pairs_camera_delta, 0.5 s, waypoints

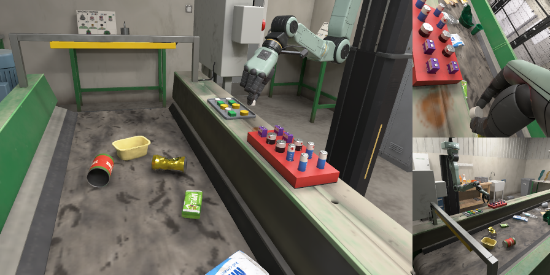R 153 -127 990, -25 86 45, -51 28 -81, 8, tips 18 38 148, 21 75 150, 8 54 76, -13 52 67. Base. Camera 590, 5 -91 -41

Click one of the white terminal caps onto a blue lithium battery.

position x=+15 y=+25 z=-94 rotation rx=-1.5 ry=-2.4 rz=-2.5 grip=-8 thumb thumb_x=+2 thumb_y=+17 thumb_z=-5 index index_x=+2 index_y=-16 index_z=-5 middle middle_x=+0 middle_y=+0 middle_z=+0 ring ring_x=+0 ring_y=-1 ring_z=+0 | base forward=+0 left=+0 turn_left=+0.0
